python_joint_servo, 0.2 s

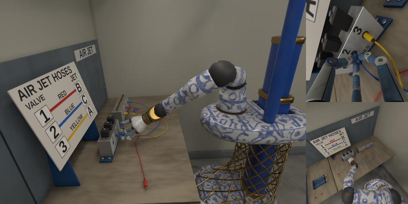R joints -64 67 -56 114 -9 -34 -115, 662 143 69, 86 2 -51, -51 -1 -86, 9, tips 0 -9 142, 14 4 145, -14 5 145. Torso joints 507. Base. Camera 447 884 572, 5 -91 -41, -100 -3 -6
arm.servo_j([-1.115, 1.176, -0.972, 1.993, -0.154, -0.593, -2.013])
arm.gripper.move(0.009)
arm.move_thumb(0.000, -0.009, 0.142)
arm.move_index(0.014, 0.004, 0.145)
arm.move_middle(-0.014, 0.005, 0.145)
torso.move(0.507)
base.move(0.000, 0.000, 0.000)

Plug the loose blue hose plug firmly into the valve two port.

arm.servo_j([-1.212, 1.375, -1.023, 2.024, 0.144, -0.731, -2.031])
arm.gripper.move(0.016)
arm.move_thumb(0.000, -0.014, 0.143)
arm.move_index(0.017, 0.008, 0.145)
arm.move_middle(-0.017, 0.008, 0.145)
